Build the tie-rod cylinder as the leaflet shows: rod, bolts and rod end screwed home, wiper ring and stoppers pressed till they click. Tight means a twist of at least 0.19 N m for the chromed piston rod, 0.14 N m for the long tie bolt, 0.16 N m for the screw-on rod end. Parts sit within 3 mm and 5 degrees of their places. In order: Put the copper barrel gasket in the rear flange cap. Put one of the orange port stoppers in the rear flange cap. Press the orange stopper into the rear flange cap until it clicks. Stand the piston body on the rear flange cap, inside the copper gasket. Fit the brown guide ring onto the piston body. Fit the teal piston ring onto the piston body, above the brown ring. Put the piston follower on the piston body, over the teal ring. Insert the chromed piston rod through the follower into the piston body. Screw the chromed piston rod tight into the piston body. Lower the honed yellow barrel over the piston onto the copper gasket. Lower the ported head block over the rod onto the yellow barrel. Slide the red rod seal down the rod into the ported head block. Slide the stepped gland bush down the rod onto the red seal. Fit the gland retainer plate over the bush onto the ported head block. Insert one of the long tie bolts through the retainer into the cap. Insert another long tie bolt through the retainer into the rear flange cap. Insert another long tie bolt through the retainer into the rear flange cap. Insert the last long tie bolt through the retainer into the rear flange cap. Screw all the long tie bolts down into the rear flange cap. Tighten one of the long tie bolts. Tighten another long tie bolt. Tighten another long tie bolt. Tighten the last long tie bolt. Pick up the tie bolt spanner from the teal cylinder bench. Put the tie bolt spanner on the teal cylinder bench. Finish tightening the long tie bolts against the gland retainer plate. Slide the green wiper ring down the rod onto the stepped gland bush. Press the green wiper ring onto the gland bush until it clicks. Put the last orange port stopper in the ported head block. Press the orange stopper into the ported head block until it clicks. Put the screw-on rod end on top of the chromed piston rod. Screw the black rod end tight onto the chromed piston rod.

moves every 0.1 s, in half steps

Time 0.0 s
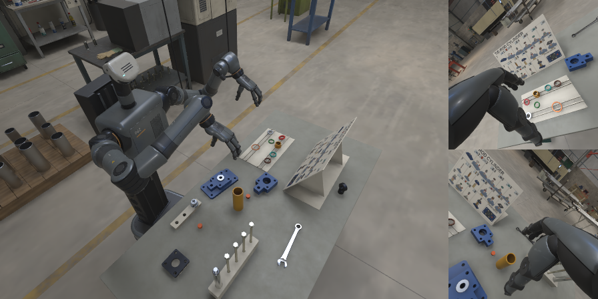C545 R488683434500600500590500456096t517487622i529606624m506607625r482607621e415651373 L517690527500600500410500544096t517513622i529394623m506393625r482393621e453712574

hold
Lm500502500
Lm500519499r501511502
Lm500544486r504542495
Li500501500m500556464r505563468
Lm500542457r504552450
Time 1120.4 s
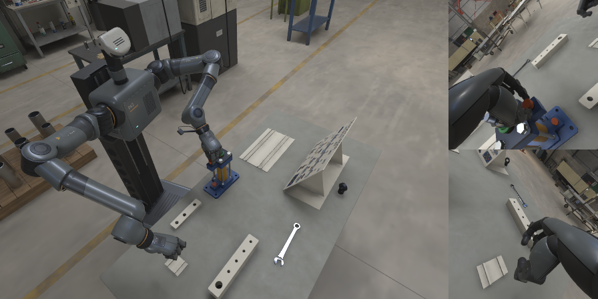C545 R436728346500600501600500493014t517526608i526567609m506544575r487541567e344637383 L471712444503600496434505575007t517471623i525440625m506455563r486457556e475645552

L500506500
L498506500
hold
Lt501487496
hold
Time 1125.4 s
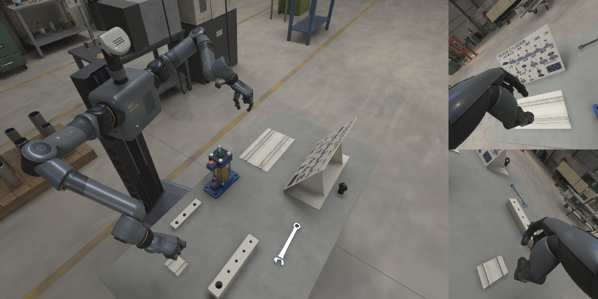C545 R436728346500600501600500493014t517526608i526567609m506544575r487541567e344637383 L511682501500600500403499526020t517479624i526429625m506456575r487460567e456631594

hold
L500500500
B500500498
B500500492
B500500485
B500500479
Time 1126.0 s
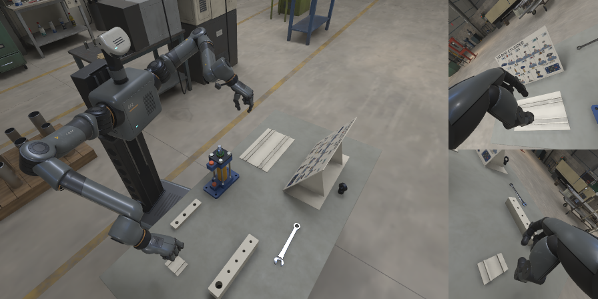C545 R432728345500600500600500491014t517526608i526567609m506544575r487541567e342637384 L511682498500600500404500528020t517479624i526429625m506456575r487460567e458631592

R498500498 B500500474
L500498498 B500500469
L500500498 B500500463
R498500500 B500500458
R498500498 B500500454
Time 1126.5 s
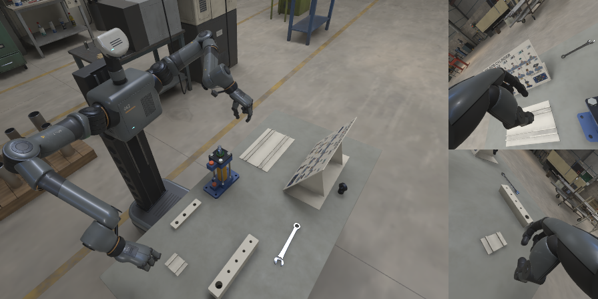C545 R414728338500600500598500480014t517526608i526567609m506544575r487541567e326637387 L508682481500600500408499538020t517479624i526429625m506456575r487460567e468631579

B500500450
B500500445
B500500440
R498500500 L498498498 B500500436
L498498498 B500500432
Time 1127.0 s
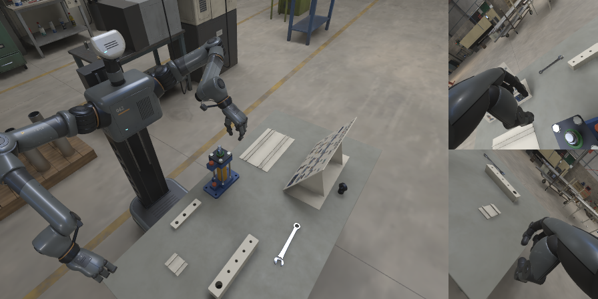C545 R373728330500600500591500459014t517526608i526567609m506544575r487541567e300637397 L497682448500600500419499558020t517479624i526429625m506456575r487460567e480631555

B500500428
B500500425
B500500423
B500500421
B500500419
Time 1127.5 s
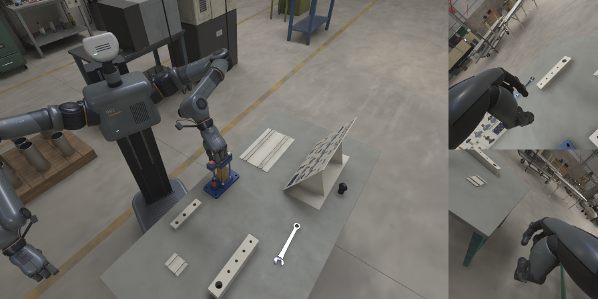C545 R321728334500600500576500435014t517526608i526567609m506544575r487541567e271637419 L474682412500600501438499579020t517479624i526429625m506456575r487460567e487631519

R498500502 L500500500 B500500416
B500500414
R498500500500502500500 B500500413
B500500413
B500500414
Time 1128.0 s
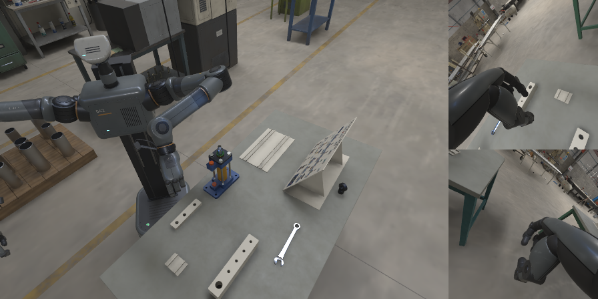C545 R267729355501600500550500414014t517526608i526567609m506544575r487541567e246637452 L437682381500600501467499594020t517479624i526429625m506456575r487460567e484631479

B500500414
B500500415
B500500415
B500500417
B500500418
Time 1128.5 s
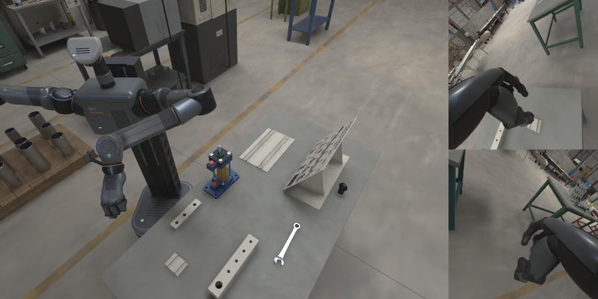C545 R223729393501600500521500402014t517526608i526567609m506544575r487541567e233637491 L392682363500600501498499600020t517479624i526429625m506456575r487460567e467631441

B500500421
B500500424
R502498500 B500500427
B500500430
B500500434
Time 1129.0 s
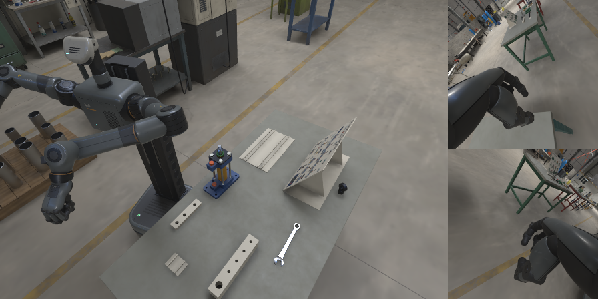C545 R197728432501600500495500400014t517526608i526567609m506544575r487541567e233637528 L353682360500600500524499597020t517479624i526429625m506456575r487460567e443631414

B500500438
B500500442
B500500446
L502500500 B500500451
B500500456
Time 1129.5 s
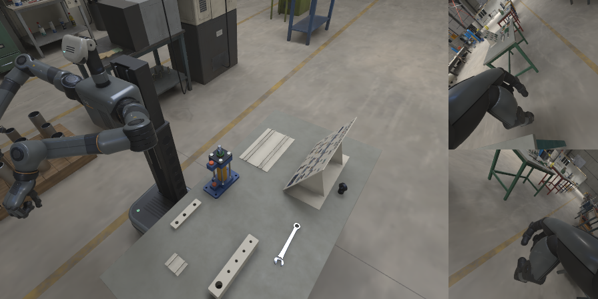C545 R183728474501600500471500404014t517526608i526567609m506544575r487541567e240637555 L317682366501600500546499589020t517479624i526429625m506456575r487460567e420631398

R502500498 L502500500 B500500462
B500500467
L502500500 B500500472
B500500477
L502500500 B500500483
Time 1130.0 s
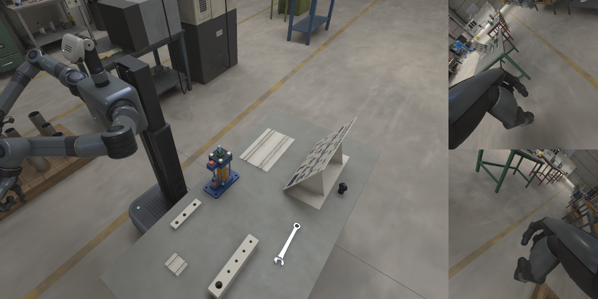C545 R180728495501600500460500409014t517526608i526567609m506544575r487541567e246637569 L300682372501600500557500582020t517479624i526429625m506456575r487460567e407631392

R500498498500498502500 L504500499 B500500489
B500500494
B498500498
R502500498 B494500500
B489500501
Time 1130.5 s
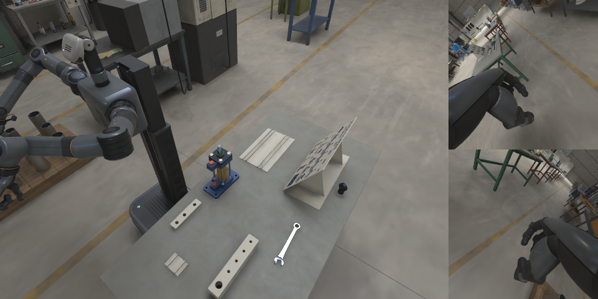C545 R180728499500600500458500409014t517526608i526567609m506544575r487541567e248637572 L298682374501600500559499581020t517479624i526429625m506456575r487460567e405632392

B483500500
R503498504500500500500 B476500500
B470500500
B465500499
B461500499
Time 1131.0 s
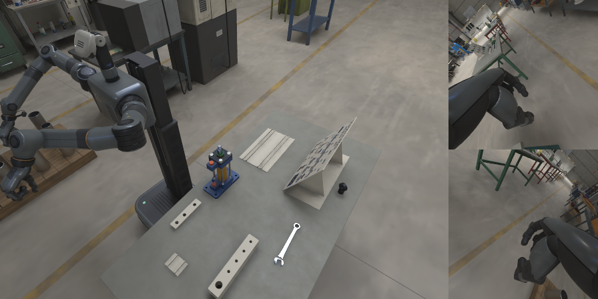C545 R190729509500600500458500409014t517526608i526567609m506544575r487541567e257637582 L308682384501600500559499581020t517479624i526429625m506456575r487460567e415632402

R500498502 B456500499
B451500499
B446500498
B442500498
B438500498
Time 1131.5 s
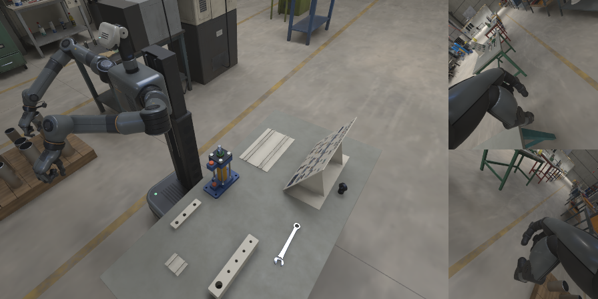C545 R209729530500600500458500409014t517526608i526567609m506544575r487541567e277637602 L326682404501600500559499581020t517479624i526429625m506456575r487460567e433632421

B435500498
B433500498
B431500498
B430500498
B428500498
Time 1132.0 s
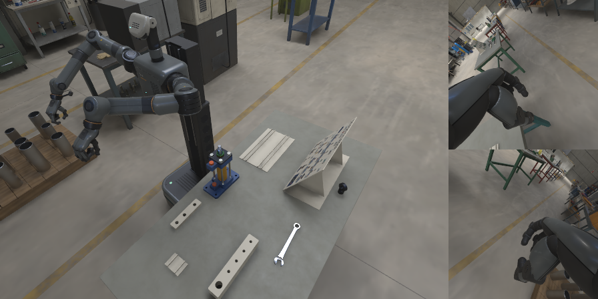C545 R232728555500600500457500410014t517526608i526567609m506544575r487541567e304637629 L349682428501600500560499580020t517479624i526429625m506456575r487460567e459632447

B427500498
B427500498
B427500498
B428500499
B429500499
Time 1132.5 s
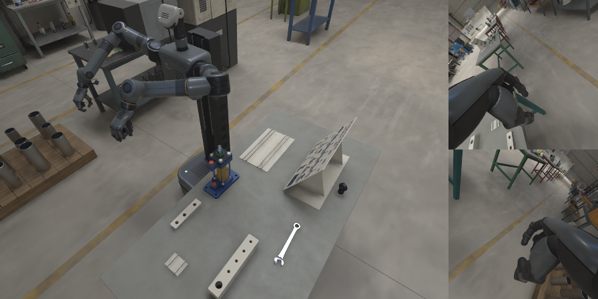C545 R264728587500600500457500410014t517526608i526567609m506544575r487541567e332637658 L379682460500600500560500580020t517479624i526429625m506456575r487460567e487632475

B431500498
B432500498
B434500498
B438500498
B441500498
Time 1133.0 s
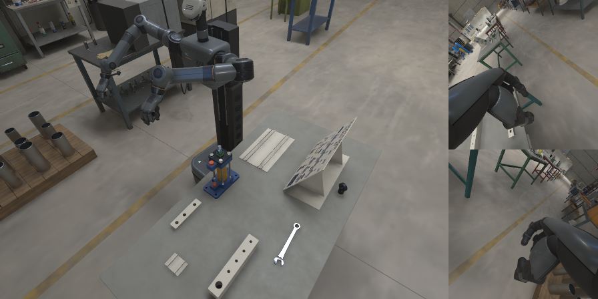C545 R290728614500600500456500410014t517526608i526567609m506544575r487541567e359637684 L405681486500600500561500580020t517479624i526429625m506456575r487460567e512632501

B445500499
B449500499
B453500499
B458500499
B464500499
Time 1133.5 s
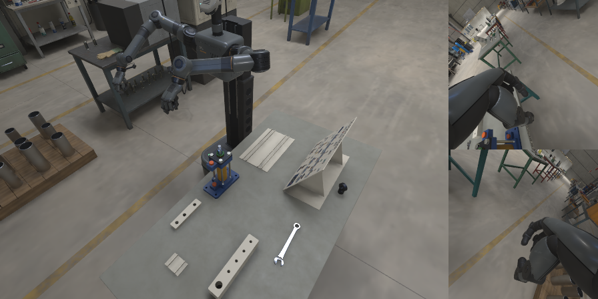C545 R308728632500600500456500410014t517526608i526567609m506544575r487541567e379637704 L422682504500600500561500579020t517479624i526429625m506456575r487460567e531632519

B469500499
L497502496500500500500 B474500499
B480500500
B486500500
B492500500
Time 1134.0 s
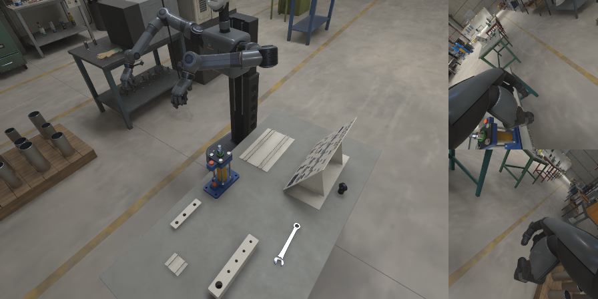C545 R319728643500600500455500410014t517526608i526567609m506544575r487541567e388637713 L433681515500600500561500579020t517479624i526429625m506456575r487460567e540632528

B497500500
B497500496
B492500490
B487500481
B482501473
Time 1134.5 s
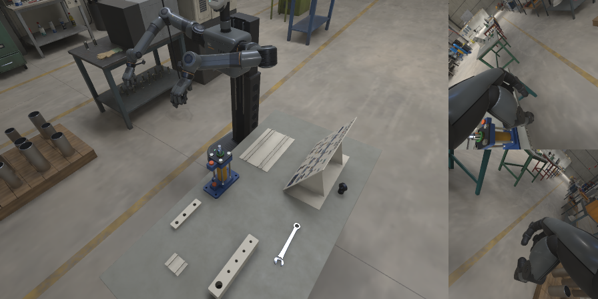C545 R320729648500600500454500411014t517526608i526567609m506544575r487541567e393637719 L432682517501600500563499578020t517479624i526429625m506456575r487460567e540632530

R503496507 L501496506 B477501466
B472501461
B467501456
L502498502 B463502449
R505498503 B459502443
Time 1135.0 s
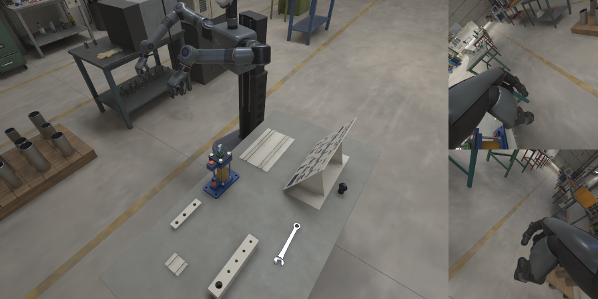C545 R336729689500600500440500420014t517526608i526567609m506544575r487541567e417637745 L424682541501600500575499567020t517479624i526429625m506456575r487460567e532632536

R503498506 B456503439
B452503435
R502498502500502500500 B449503430
L502500500 B447504428
B444504423
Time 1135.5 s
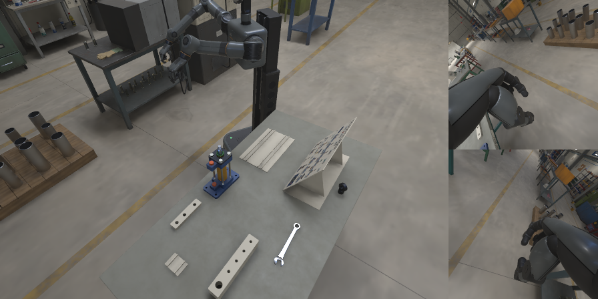C545 R372729746500600500421500439014t517526608i526567609m506544575r487541567e466637779 L420682580500600500589500545020t517479624i526429625m506456575r487460567e523632547

B442505421
L502498502 B441505420
B440505418
B440505419
B439505418
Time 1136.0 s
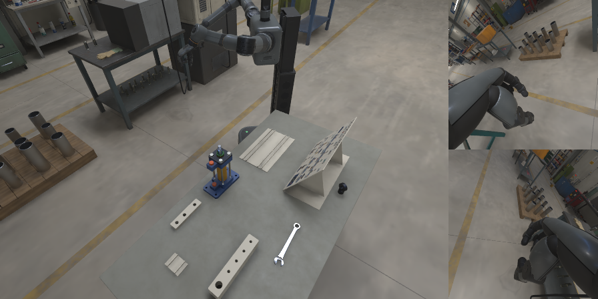C545 R435729799500600500406500466014t517526608i526567609m506544575r487541567e534637802 L429682628500600500599500516020t517479624i526429625m506456575r487460567e517632564

B439505418
B441505419
B442505421
B443505423
L499500496 B445504427
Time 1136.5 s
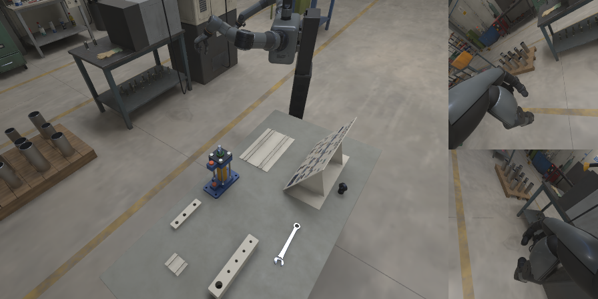C545 R504728829500600500400500494014t517526608i526567609m506544575r487541567e606637803 L450682666500600500599500487020t517479624i526429625m506456575r487460567e516632582

B447504430
B450504432
B454504436
B457503442
L496502499 B460503448
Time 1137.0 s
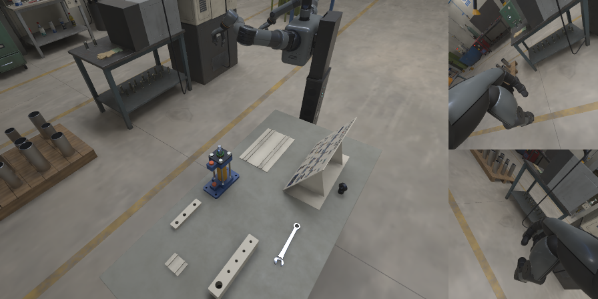C545 R579728838500600500403500523014t517526608i526567609m506544575r487541567e664637787 L481681697500600500591500460020t517479624i526429625m506456575r487460567e520632596

R496500499 B465503454
R496500499 B469502459
L498502498 B474502468
R496500501 B478501474
R496500501 B483501480
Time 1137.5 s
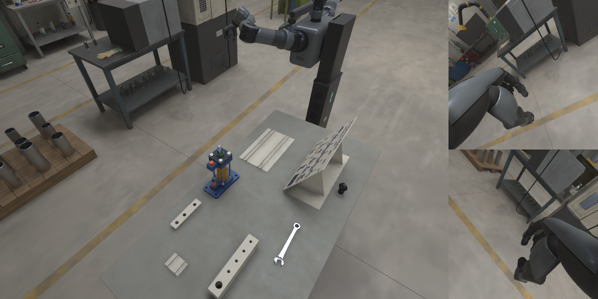C545 R620728833500600500407500538014t517526608i526567609m506544575r487541567e696637770 L501681709500600500584500446020t517479624i526429625m506456575r487460567e524632604

B488501487
R494500501500498500500 L496502499 B493501492
B496501497
B491501499
L500500500 B479501499
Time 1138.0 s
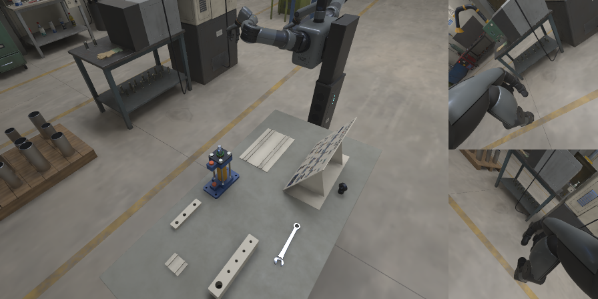C545 R627728831500600500408500539014t517526608i526567609m506544575r487541567e702637765 L505682710500600500582500443020t517479624i526429625m506456575r487460567e526632603

B466501501
B455500507
B446500509
R501496494 B440499509
B438499508
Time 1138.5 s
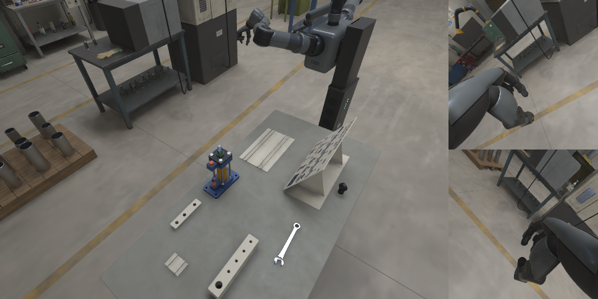C545 R649728813500600500409500541014t517526608i526567609m506544575r487541567e722637747 L525681693500600500582500442020t517479624i526429625m506456575r487460567e544632587

B439499507
B443499505
B449499505
B458498505
B470498504
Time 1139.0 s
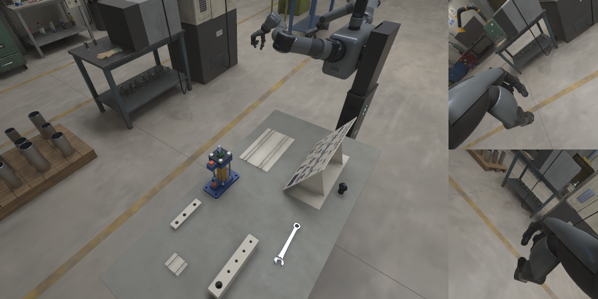C545 R669728792499600500408499540014t517526608i526567609m506544575r487541567e742637727 L547681672500600500582500443020t517479624i526429625m506456575r487460567e566632566

B484498502
B495499502
B500499512
B501499528
R498498498 L499500496 B500499546
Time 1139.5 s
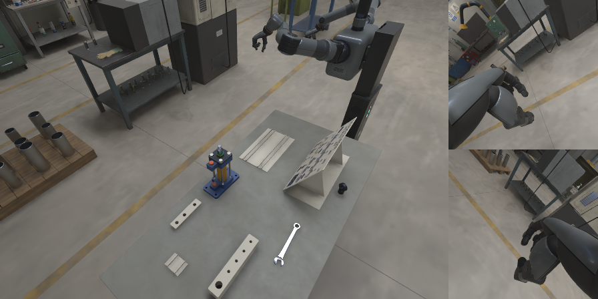C545 R663729790500600500407500536014t517526608i526567609m506544575r487541567e740637727 L546682664500600499585500447020t517479624i526429625m506456575r487460567e571632558

L498498490 B500499559
R497496494 B500499566
B500499569
B500499566
R500502502 B500499560
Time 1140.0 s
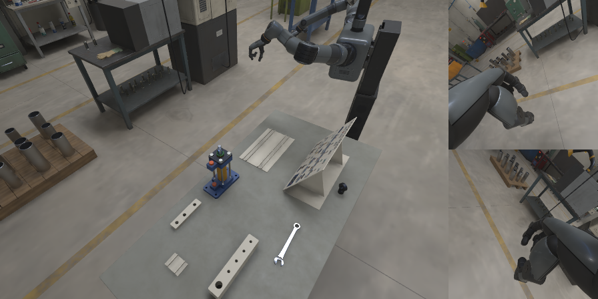C545 R620728778500600500401500512014t517526608i526567609m506544575r487541567e710637736 L537682627500600500595500469020t517479624i526429625m506456575r487460567e587632531

B500499550
R502498500 B500499536
B500499518
R505500503 L501500504 B500499505
R505502505 L502498508
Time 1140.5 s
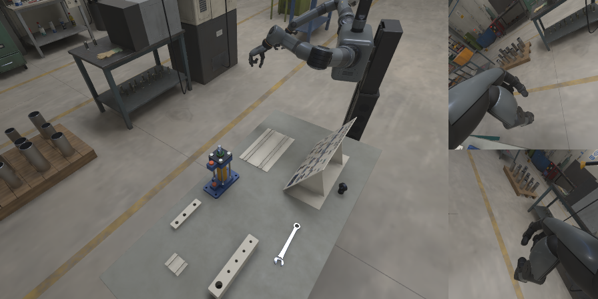C545 R601728769500600500400500500014t517526608i526567609m506544575r487541567e695637738 L536682609500600500598500480020t517479624i526429625m506456575r487460567e597632520

B500499501
L500500500 B500499504
B500499507
B500499509
B500499510
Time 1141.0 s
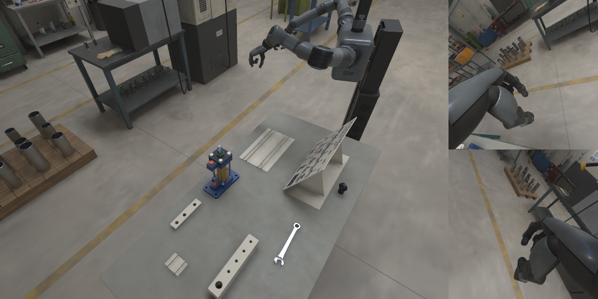C545 R599728768500600500400500499014t517526608i526567609m506544575r487541567e694637738 L536682608500600500598500481020t517479624i526429625m506456575r487460567e598632519

B500499511
B500499512
B500499513
B500499513
B500499514
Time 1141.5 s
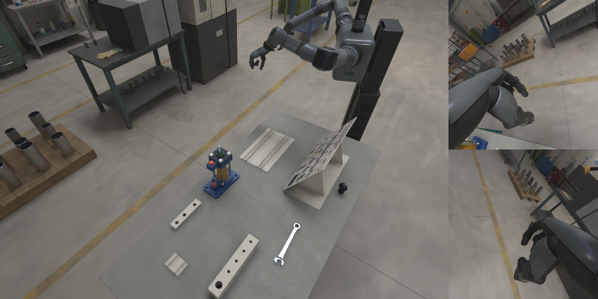C545 R592728764500600500400500494014t517526608i526567609m506544575r487541567e688637738 L537682601500600500599500486020t517479624i526429625m506456575r487460567e602632515

B500499515
B500499517
B500499517
B500499517
B500499517
